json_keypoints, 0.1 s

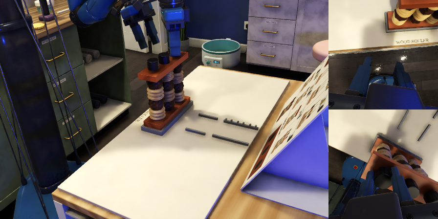R 593 183 203, 0 0 -100, 81 -59 0, 30. L 446 219 182, 42 0 -91, 0 -100 0, 41. Base. Camera 1271 -483 559, -64 58 -50, 70 71 -7
{"right": {"points": [593.5, 182.4, 323.0, 572.9, 197.3, 203.1, 613.1, 167.8, 202.9]}, "left": {"points": [395.0, 218.4, 290.7, 445.7, 187.8, 181.9, 445.4, 249.2, 181.8]}, "base": [0.0, 0.0, 0.000]}

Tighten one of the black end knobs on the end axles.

{"right": {"points": [593.7, 182.3, 322.6, 582.6, 203.6, 202.7, 603.8, 161.6, 202.5]}, "left": {"points": [395.3, 218.1, 290.9, 446.0, 187.7, 182.0, 445.6, 249.2, 182.0]}, "base": [0.1, 0.0, 0.000]}
